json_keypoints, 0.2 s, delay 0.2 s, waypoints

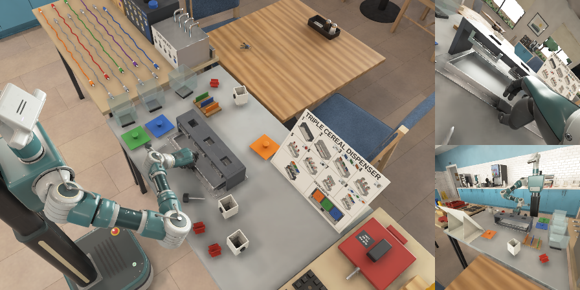R 543 -64 34, 31 -4 -95, 95 -1 31, 35, tips 15 21 124, 24 71 125, 6 71 125, -10 40 64, -22 39 56. Base. Camera 157 -797 1320, 34 47 -82, 81 -59 0
{"arm": {"points": [506.1, -58.9, 147.9, 517.0, -63.6, 25.4, 569.5, -64.2, 42.5], "thumb": [14.9, 21.0, 124.2], "index": [23.9, 71.4, 125.1], "middle": [6.2, 71.1, 125.4], "ring": [-9.8, 40.0, 63.7], "little": [-21.8, 39.4, 56.4]}, "base": [0.0, 0.0, 0.000]}

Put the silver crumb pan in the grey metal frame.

{"arm": {"points": [484.9, -61.2, 140.6, 530.2, -62.8, 26.3, 574.8, -63.5, 56.7], "thumb": [14.2, 22.1, 124.0], "middle": [6.1, 71.9, 125.4], "ring": [-9.8, 40.1, 65.7], "little": [-21.2, 39.6, 58.2]}, "base": [0.1, 0.3, 0.001]}
